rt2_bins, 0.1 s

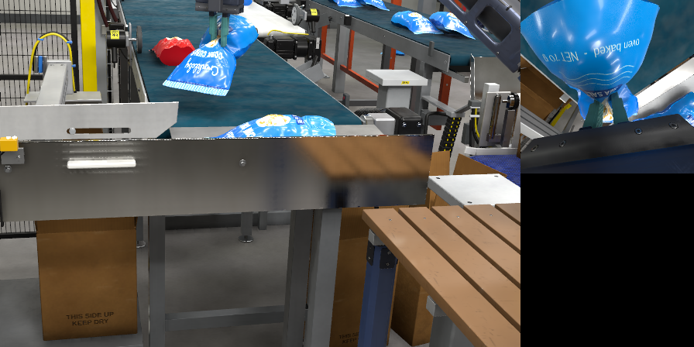R 864 479 171, 0 0 -100, -46 -89 0, 16. Camera -868 770 452, 92 -22 -34, -22 -98 5

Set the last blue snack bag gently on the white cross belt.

0 114 140 128 128 128 115 228
